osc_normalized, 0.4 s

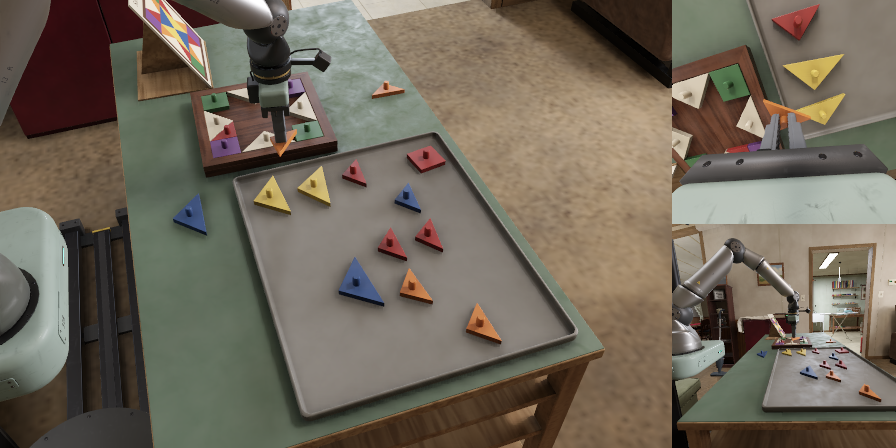R 543 246 99, 0 0 -100, -22 -98 0, 11. Base. Camera 395 -687 800, 18 68 -71, 95 -29 -5

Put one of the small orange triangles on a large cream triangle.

[-0.199, 0.375, -0.010, 0.006, 0.007, -0.195, 1.00, 0.000, 0.000, 0.000]
